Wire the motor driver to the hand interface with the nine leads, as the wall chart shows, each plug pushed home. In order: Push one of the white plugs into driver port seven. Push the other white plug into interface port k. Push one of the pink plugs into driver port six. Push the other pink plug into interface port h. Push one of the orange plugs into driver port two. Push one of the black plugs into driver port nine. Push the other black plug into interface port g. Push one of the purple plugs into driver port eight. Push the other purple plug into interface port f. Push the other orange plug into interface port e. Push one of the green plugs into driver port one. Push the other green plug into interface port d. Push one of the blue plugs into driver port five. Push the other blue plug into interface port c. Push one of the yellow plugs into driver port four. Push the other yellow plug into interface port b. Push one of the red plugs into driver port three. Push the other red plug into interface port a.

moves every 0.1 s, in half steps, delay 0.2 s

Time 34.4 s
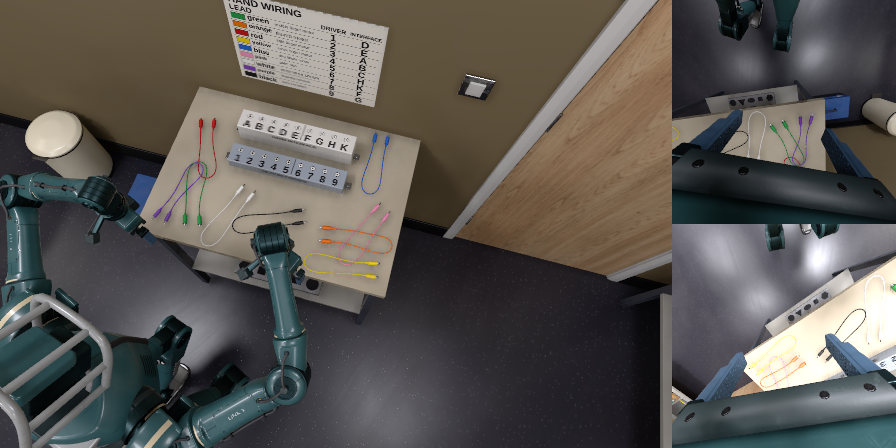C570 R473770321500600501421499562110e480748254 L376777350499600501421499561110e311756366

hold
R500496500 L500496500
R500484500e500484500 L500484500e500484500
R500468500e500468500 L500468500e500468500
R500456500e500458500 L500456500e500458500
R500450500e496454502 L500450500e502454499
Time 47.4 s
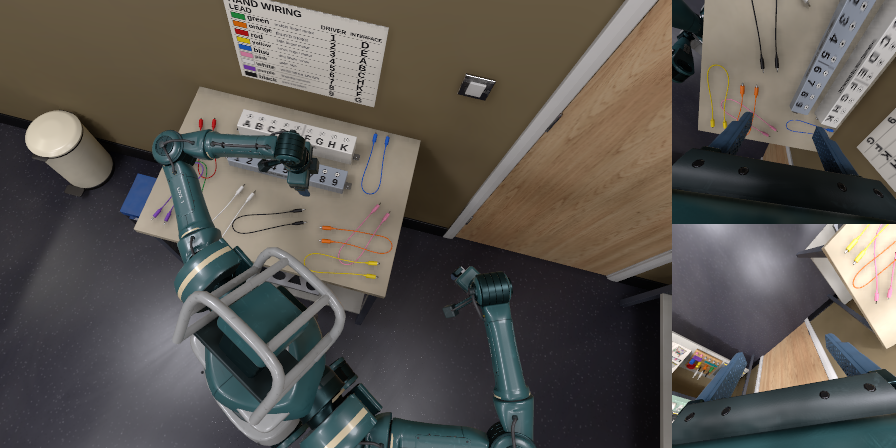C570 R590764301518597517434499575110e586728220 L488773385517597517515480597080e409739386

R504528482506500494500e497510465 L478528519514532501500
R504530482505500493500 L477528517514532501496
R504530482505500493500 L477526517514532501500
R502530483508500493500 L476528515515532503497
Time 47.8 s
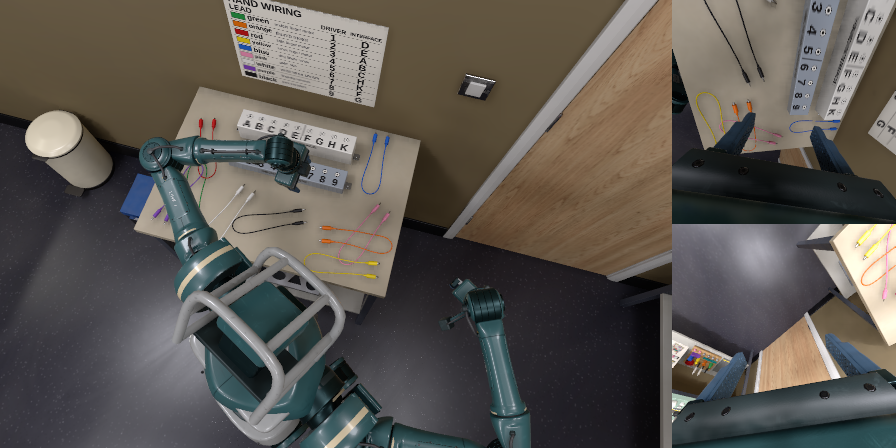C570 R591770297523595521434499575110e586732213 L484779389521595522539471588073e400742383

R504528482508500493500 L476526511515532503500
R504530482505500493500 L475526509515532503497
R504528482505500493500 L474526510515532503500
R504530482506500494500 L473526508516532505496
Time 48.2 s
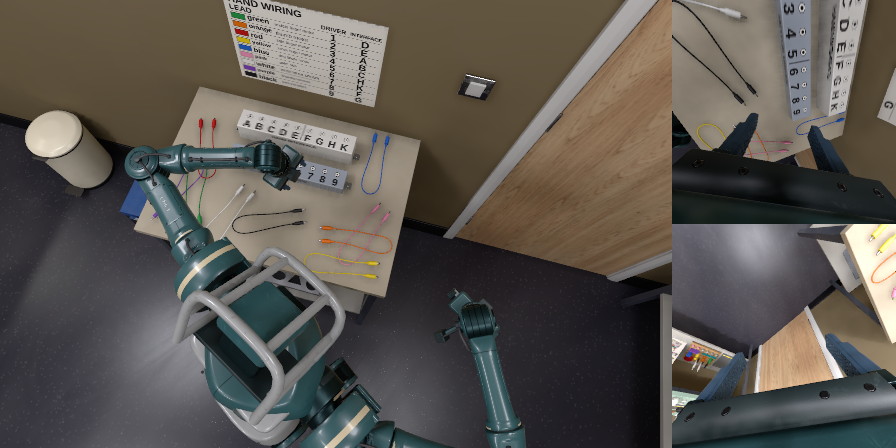C570 R592777293528592526434499575110e585736205 L478785392526593527560463571067e392744378

R504530482506500494500 L472524506516530505500
R504528482505500493500 L472524506516530505497
R504528482507500492500 L472524506519530506500e463508466
R504530482508500493500e485512469 L472524506519530506497
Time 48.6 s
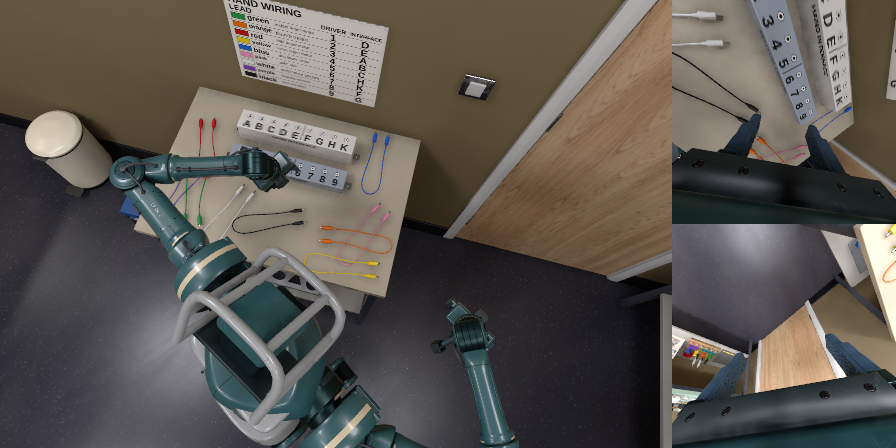C570 R593784289532590530434499575110e583739199 L472791394530590532576457550060e383745371

R506530481506500494500 L469524506518530508500
R504528482505500493500 L466522505518530508497e464502460
R504530482505500493500 L465524503518528508500
R504528482505500493500 L467522502520528507497
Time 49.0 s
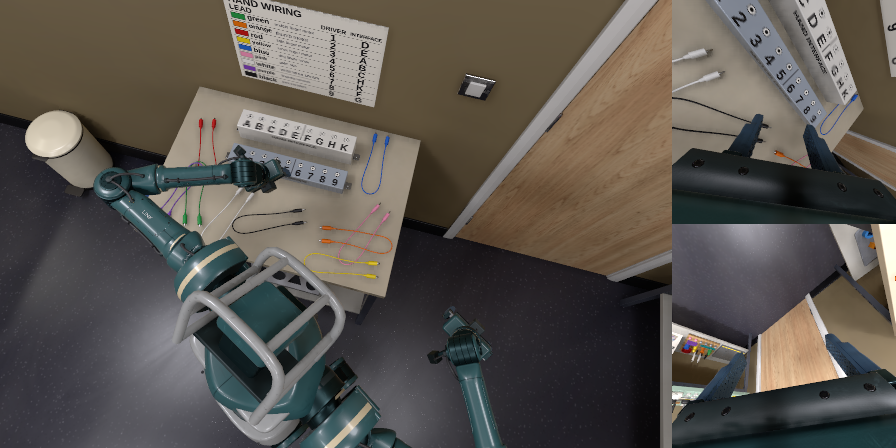C570 R594790285537586534434498575110e580742192 L465797396533587537587457524054e375745363

R504528482506500494500 L466522500521528509500
R504530482506500494500 L465522503519528510497
R502530483507500492500 L464522501519528510500e475494454
R502528483507500492500 L463522500521526509497
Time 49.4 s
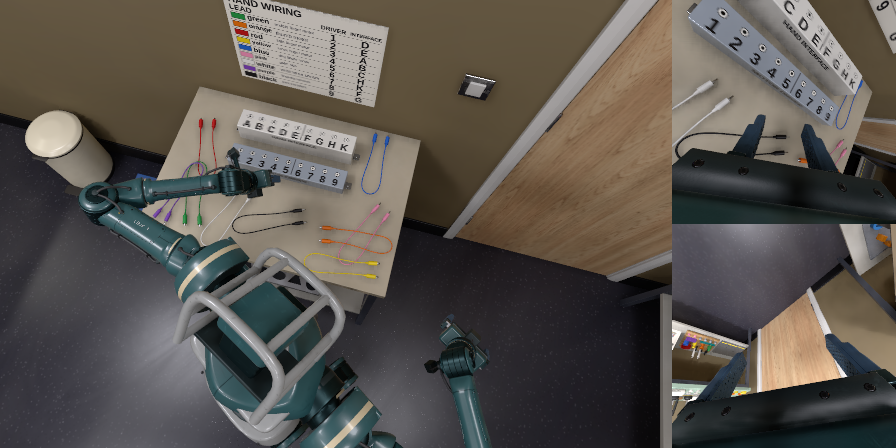C570 R595797281542583538434499575110e576746186 L458801396536583542592461498048e368744353

R504528482506500494500 L463522500522526511500
R506530483506500494500 L461522499521526513497
R505528484505500493500 L461520496520526512500
R502528483505500493500 L460522494520524512497
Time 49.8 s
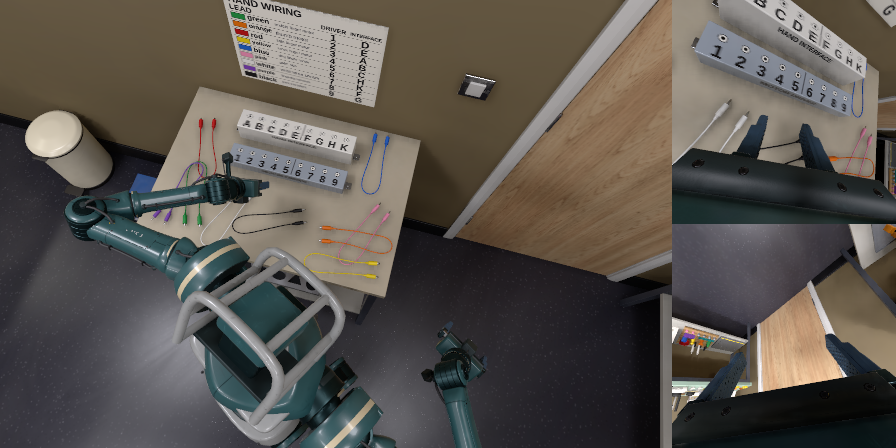C570 R595803277546578542434498575110e573747181 L450806396539579548592471473042e363742343

R504528482506500494500 L459520495523524513500e487490455
R504530482506500494500 L458518494524524514497
R504528482507500492500 L458518491522524515500
R505526484505500493500 L460518490519522514500
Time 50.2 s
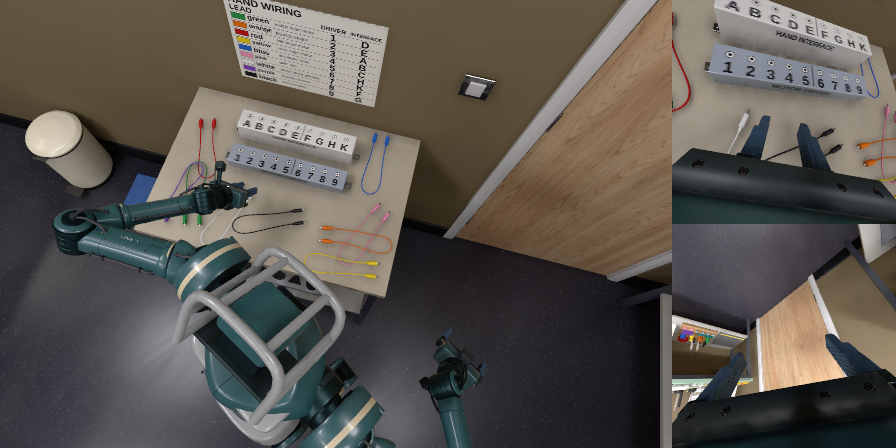C570 R596809273550574546434498575110e569748177 L441811395541574553587486452036e360738333

R501516490503500496500 L476512493511514508500
R501506497502500499500 L492504498504504503500
R500500500
hold
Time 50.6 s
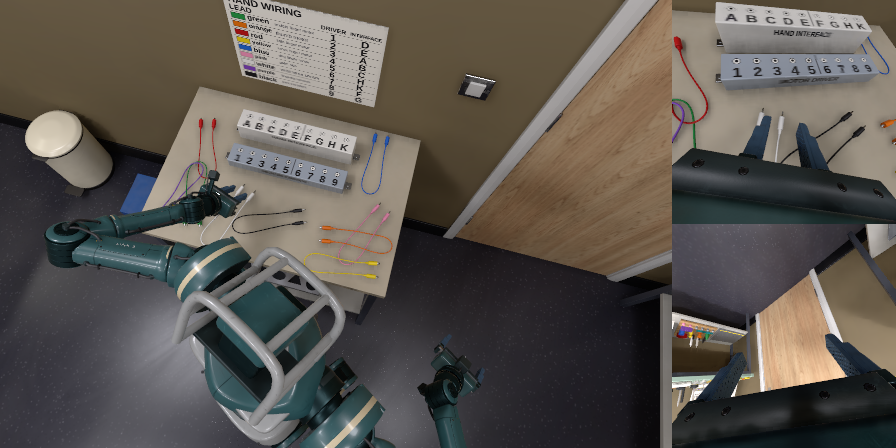C570 R597814270553570548433499575110e567748174 L434814393542571556580499440036e358736325

L501504502500500500497
L508522510
L515542515500498500500e501558522
L517550518
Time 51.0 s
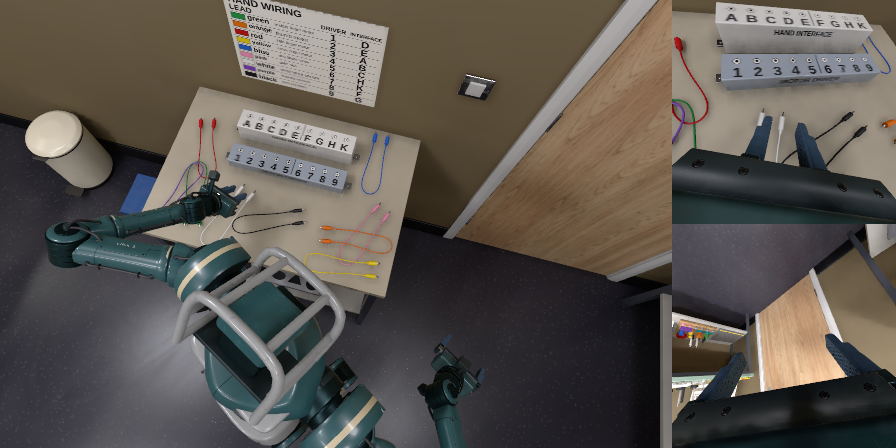C570 R597814270553570548434499575110e567748174 L434815394542571556580500440033e358736325

L516550516500498500495
L517550514500498500500
L515550515
L509540509
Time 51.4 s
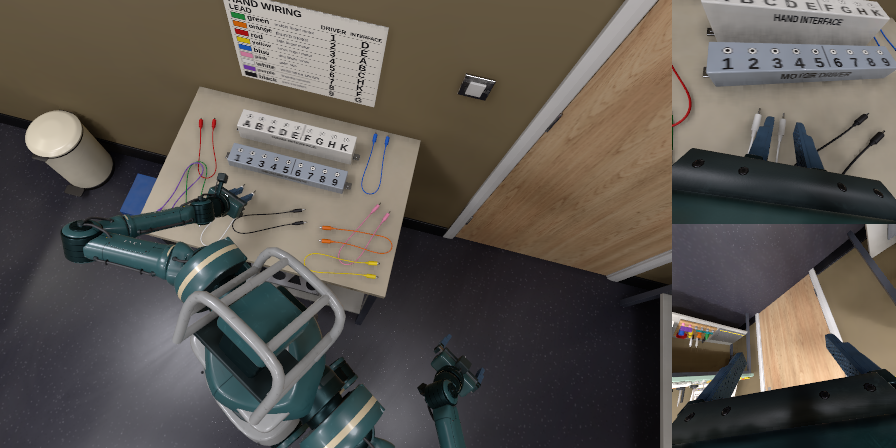C570 R597814270553570548434499575110e567749174 L438826398542571557581500441028e359748331

L504526503
L500516500e502516499
L499512498
hold
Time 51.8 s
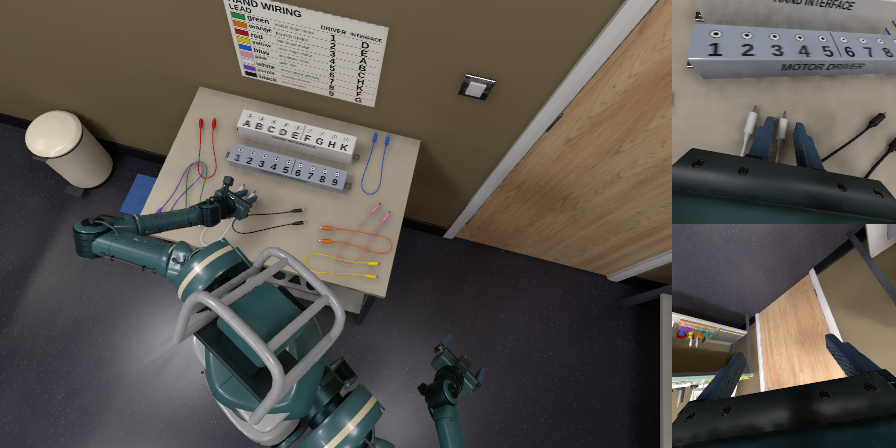C570 R597814270553570548434499575110e567749174 L440833399541571557581500441028e361756336

hold
hold
L500500500500498500472
hold
hold
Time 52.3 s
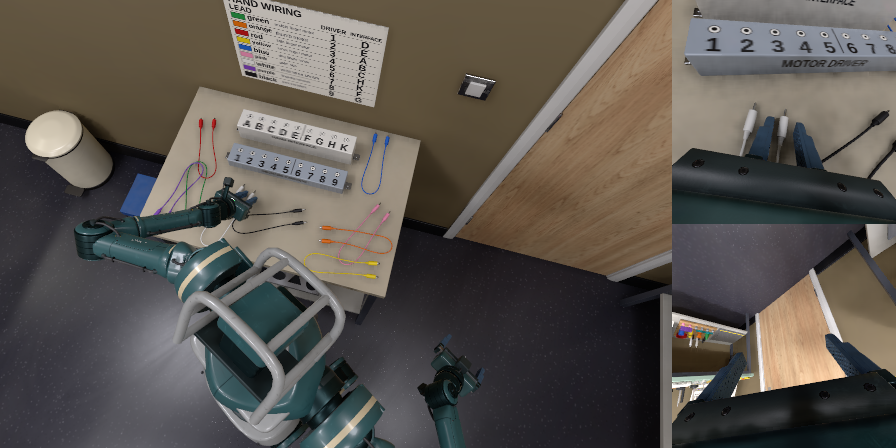C570 R597814270553570548434499575110e567749174 L440835399541571557581500442028e361758335

hold
hold
hold
hold
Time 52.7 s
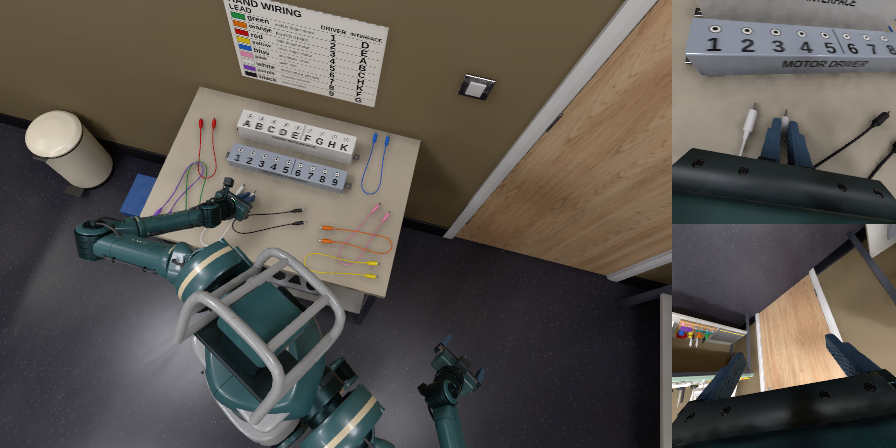C570 R597814270553570548434499575110e567749174 L440835399541571557582500442009e361758335

hold
hold
hold
L498500501
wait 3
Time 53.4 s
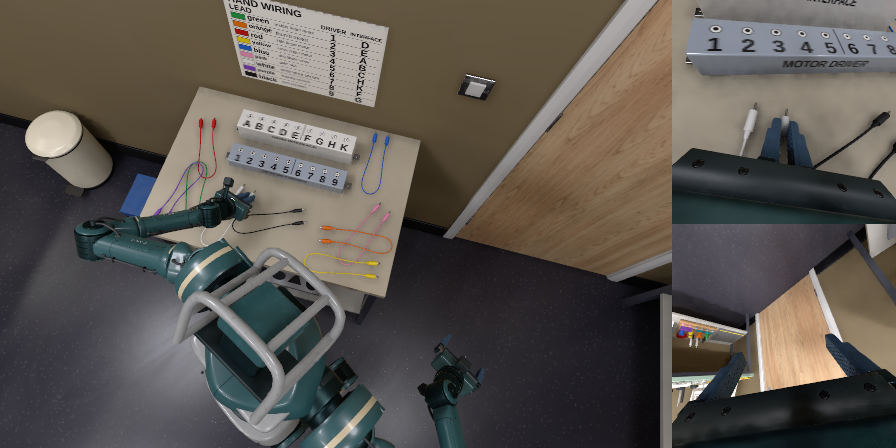C570 R597814270553570548434499575110e567749174 L439835399541571557582500442011e361758335

L506460503
L513424507502502499500e497448506
L524432510510512501500
L530456513522520502500
L530472513528522501500
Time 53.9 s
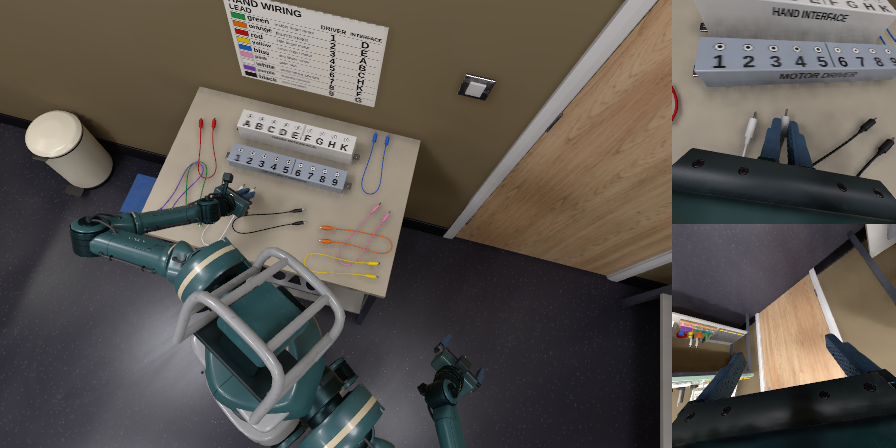C570 R597814270553570548434499575110e567749174 L441826400541571557581500442011e361752336

L527480512528524501500e499530485
L526482511526526502500
L527482508527526503500
L528482505527526503500
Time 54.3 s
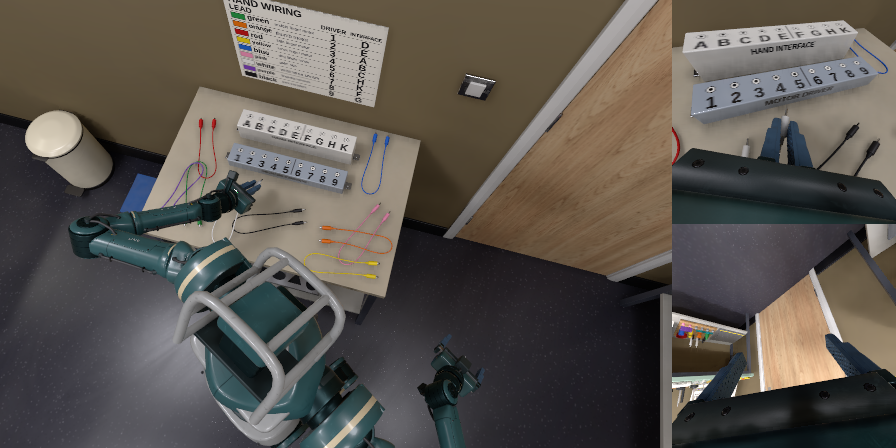C570 R597814270553570548434499575110e567749174 L447819403550560562570513430011e361754335

L530478504526526502500
L530478504524526503500
L529480502523528505500
L530480500523528505500
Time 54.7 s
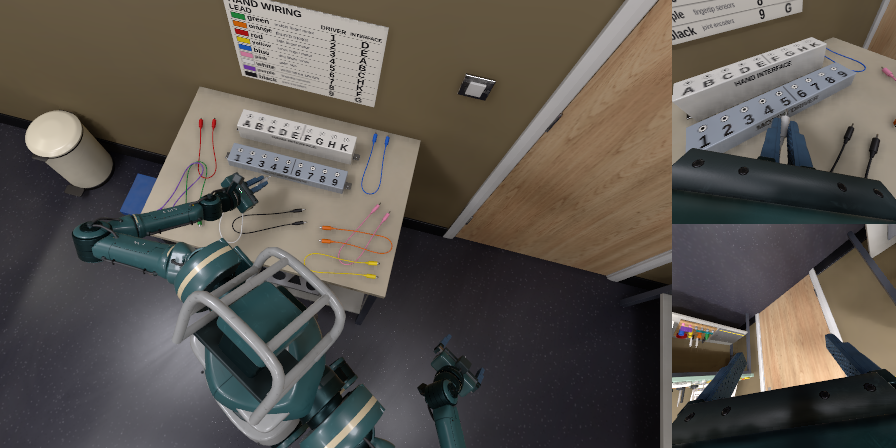C570 R597814270553570548434499575110e567748174 L453814404562549562555530422011e361758334

L529480498523528505500
L529482498523528505500
L529484498523528505500
L528486496522528506500
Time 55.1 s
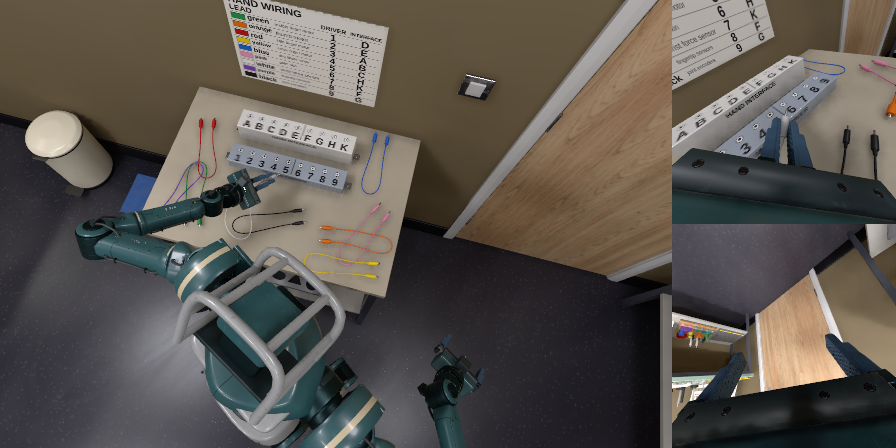C570 R597814270553570548434499575110e567748174 L460810404572541556536546419011e362759336

L526488497521528509500
L526488497522528511500
L525488495522528511500
L524490494522528511500
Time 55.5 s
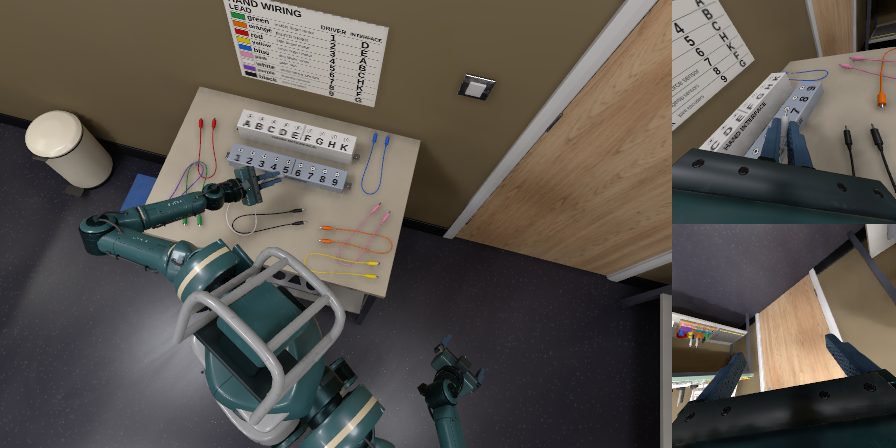C570 R597814270553570548434499575110e567748174 L466807404581536545516562423011e363759340

L524494494522528511500
L522496495522528511500
L520496496520528512500
L519498497521526513500
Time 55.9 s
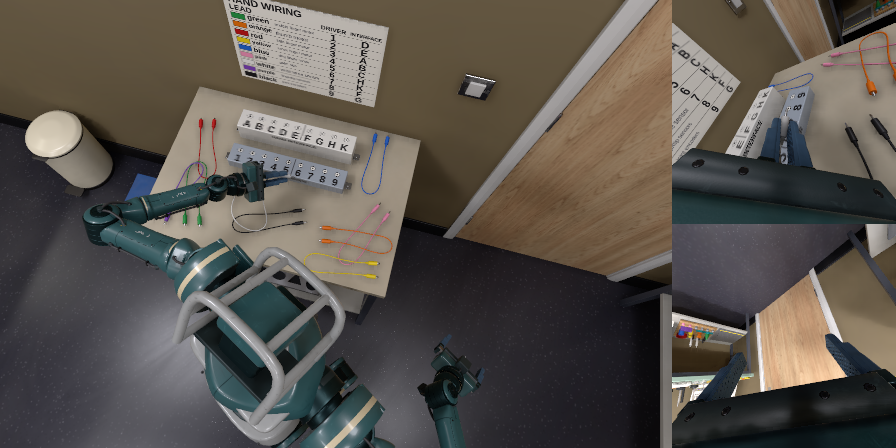C570 R597814270553570548434499575110e567748174 L472805403587537533494574434011e365757346

L519500497521526513500
L519500497522526515500
L517498498522524515500
L515502499522524515500
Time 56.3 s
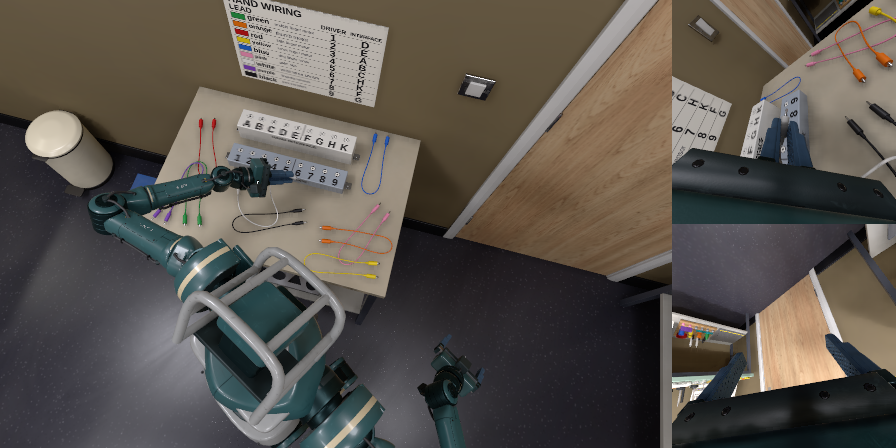C570 R597814270553570548434499575110e567748174 L476804402589541521474582450011e368755352

L514504501521524518500
L514504504521524518500
L513506502524522519500
L512508505524520519500
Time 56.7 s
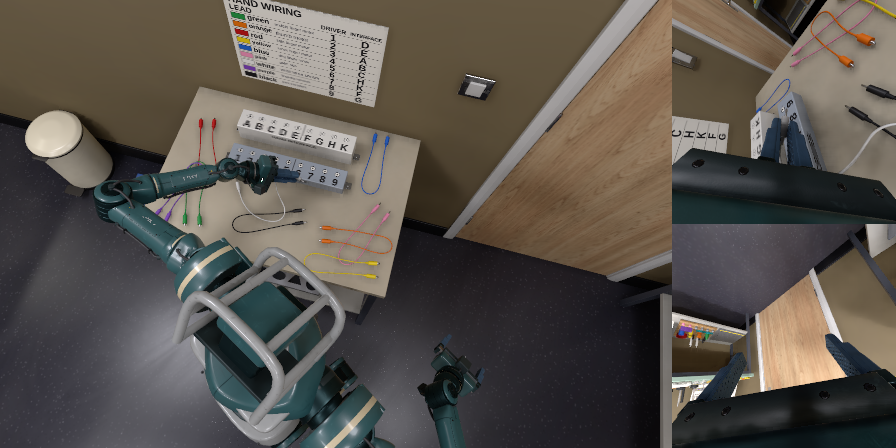C570 R597814270553570548434499575110e567748174 L480805401586549512456585471011e372750359

L510508506525518521500
L509508509525518521500
L509508509524520519500
L508506511526520518500
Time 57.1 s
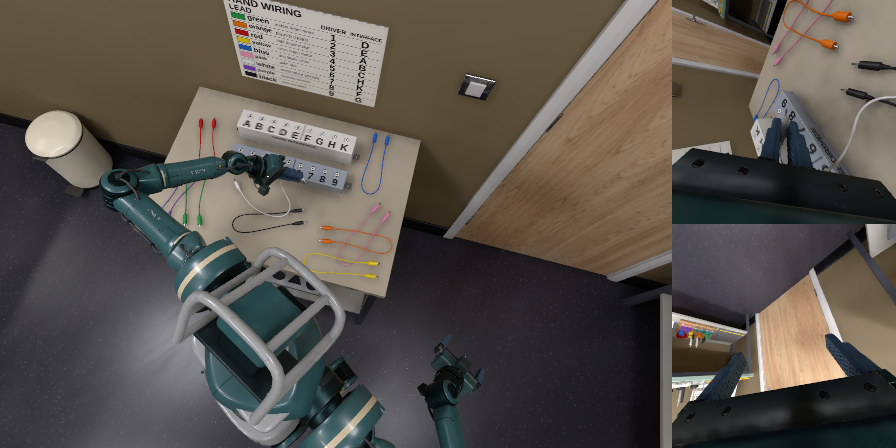C570 R597814270553570548434499575110e567748174 L482806402580560509440580495011e376747364

L508502511526518518500
L508500514527516520500
L508500514527514520500
L507500517527514520500
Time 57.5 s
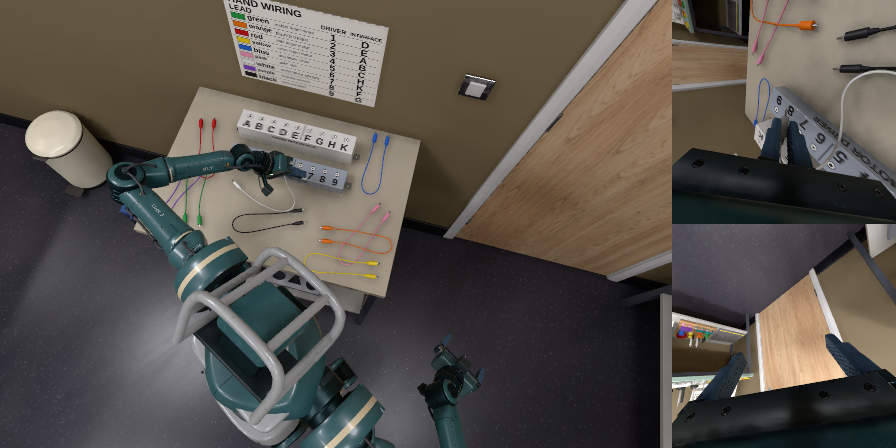C570 R597814270553570548434499575110e567748174 L484807405572569510431569519011e380747368

L508500518528512519500
L509500520530512518500
L507500521532510517500
L507500521532510517500
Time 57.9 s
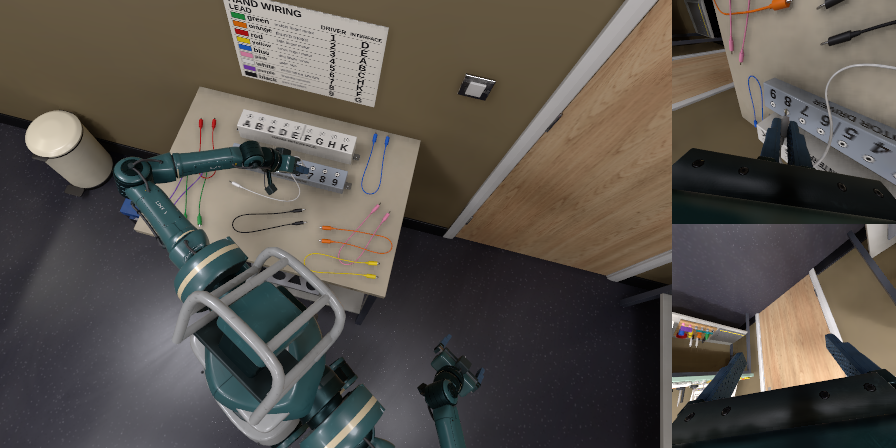C570 R597814270553570548434499575110e567748174 L486807408562576519425552540011e384747372

L508500523530508518500
L509500525532508517500
L510500526534508516500
L512502525534506516500
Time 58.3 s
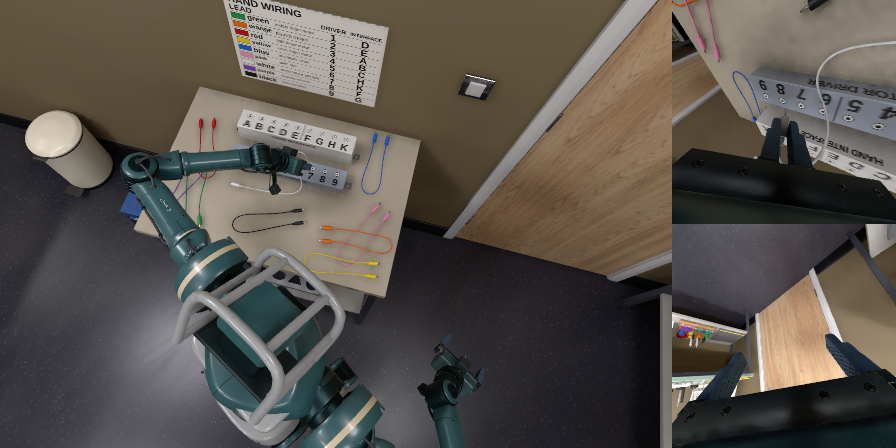C570 R597814270553570548434499575110e567748174 L488808413554578533423530556011e388747375

L511508524533504514500
L508530518525502509500
L505548513517502506500
L501536506
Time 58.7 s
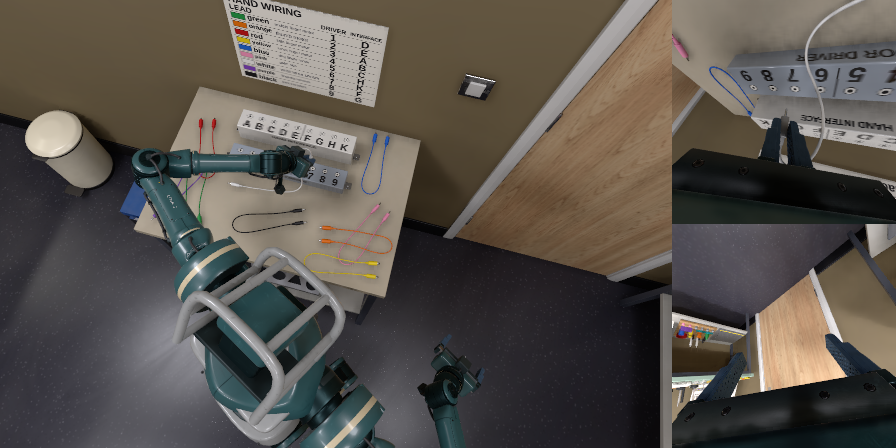C570 R597814270553570548434499575110e567748174 L490809419547573549424506564011e393748378

L500512500503500501500
hold
L500500500
hold
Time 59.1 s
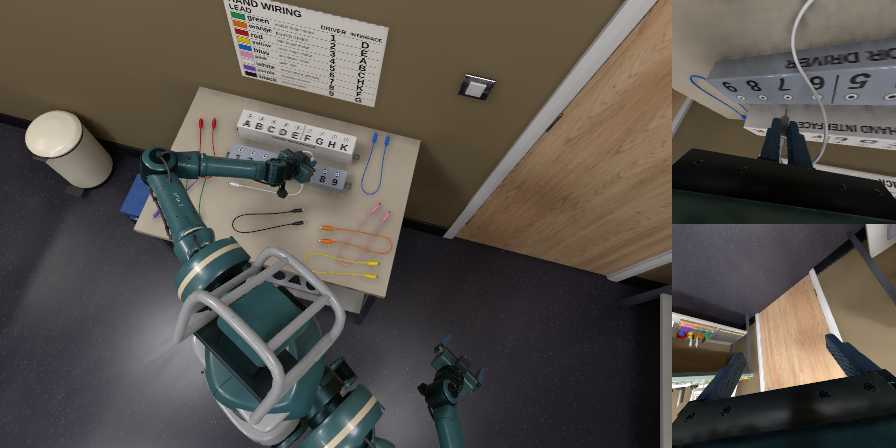C570 R597814270553570548434499575110e567748174 L491815421545570555424498565011e396750380

hold
L501508497
L500516496
L499518498
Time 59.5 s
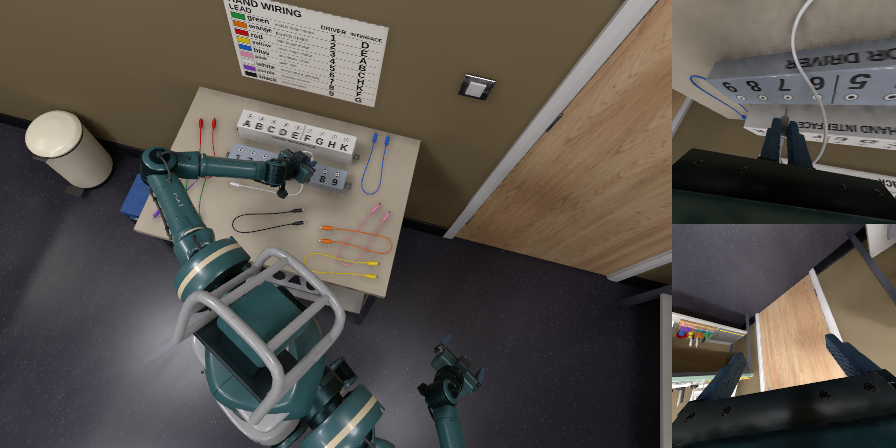C570 R597814270553570548434499575110e567748174 L491815421545570555424498565011e396750380

L500514500
L500508500
hold
hold
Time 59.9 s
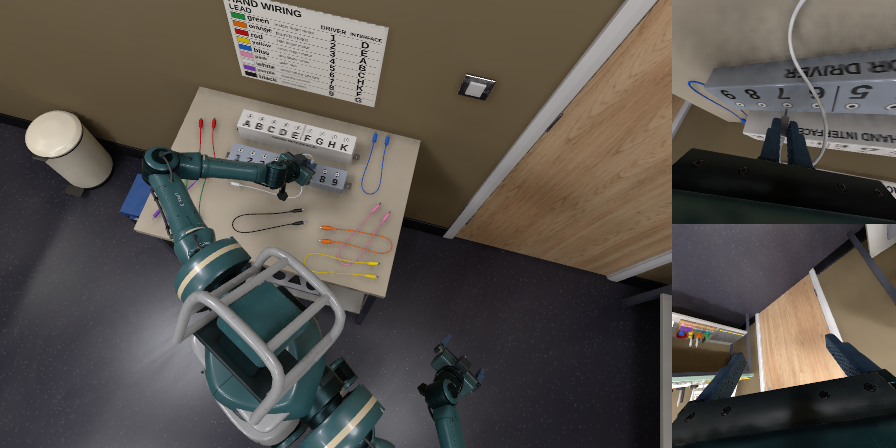C570 R597814270553570548434499575110e567748174 L491819420545570555424498565011e397750381

hold
L500502500
L498504501
L498506501
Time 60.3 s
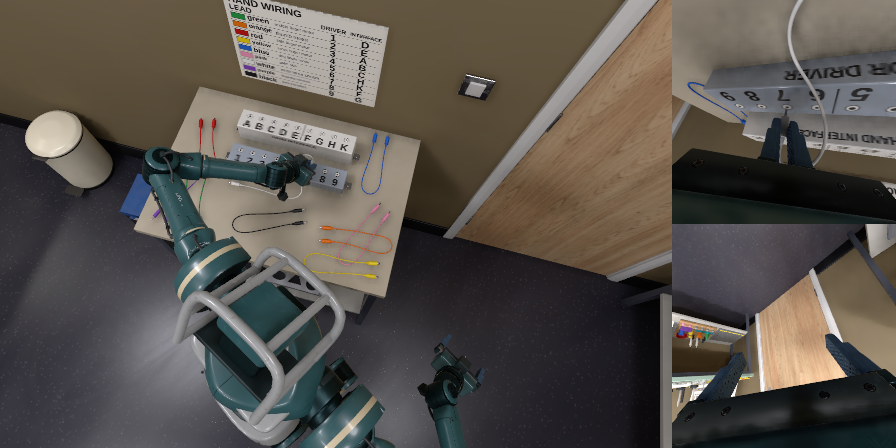C570 R597814270553570548434499575110e567748174 L491819420545570555424498565011e397750381

L500506500
L502506499
L500508500
hold
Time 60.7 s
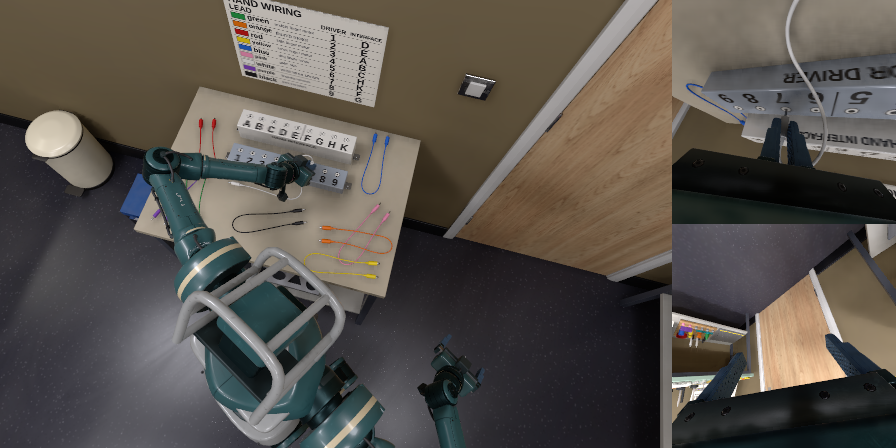C570 R597814270553570548434499575110e567748174 L491820420545570555424498565011e397751381

hold
hold
L500508500
L500510500
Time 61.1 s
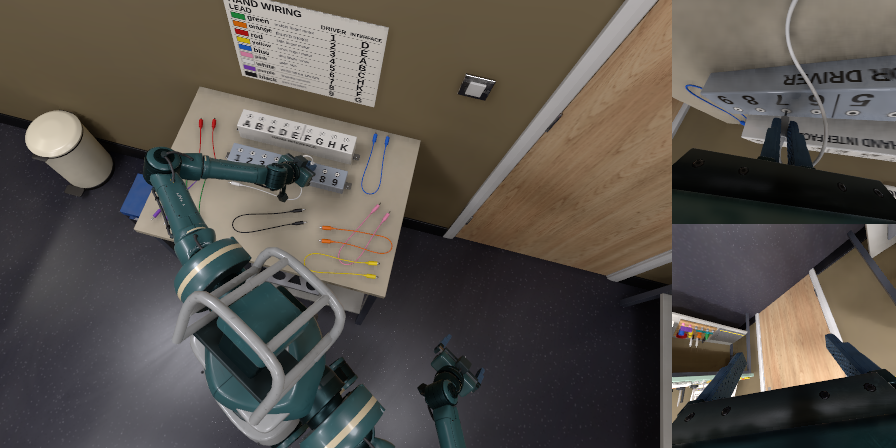C570 R597814270553570548434499575110e567748174 L491821420546570555424498565011e397751381

L500512500
L501514502
L501514502
L501514502
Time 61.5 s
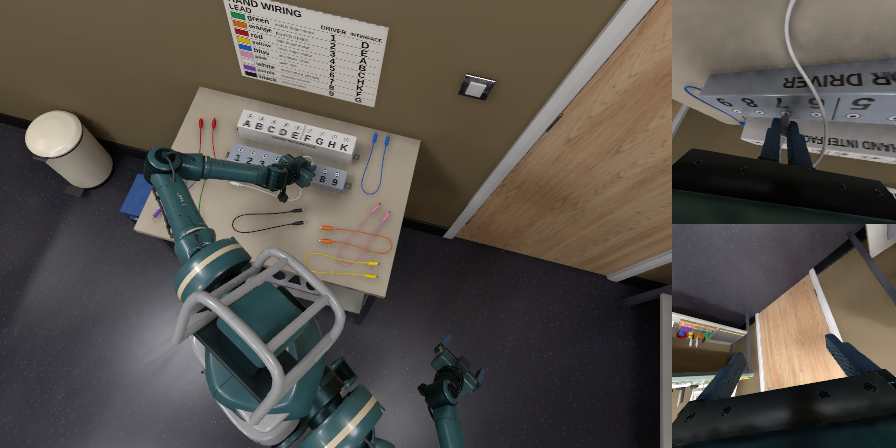C570 R597814270553570548434499575110e567748174 L491822420546570555424498565011e398751381

L501516502
hold
L501514502
hold
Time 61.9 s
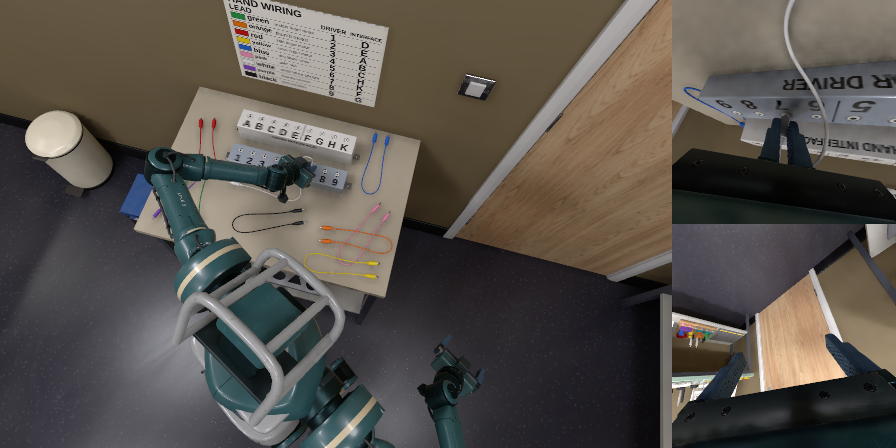C570 R597814270553570548434498575110e567748174 L491823420546570555424498565011e398752381

hold
L501512502
L501514502
L502514504
hold
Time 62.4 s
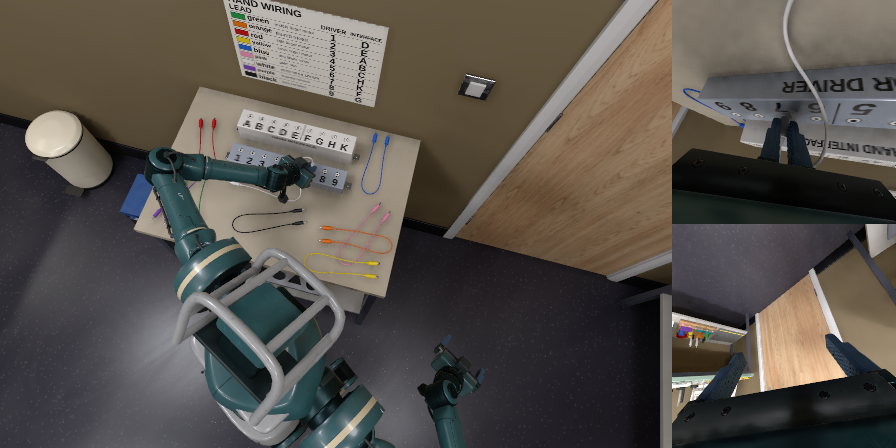C570 R597814270553570548434498575110e567748174 L491823420546570555424498565011e398752381

hold
L501508502
L500504500
L500500500
L500496500
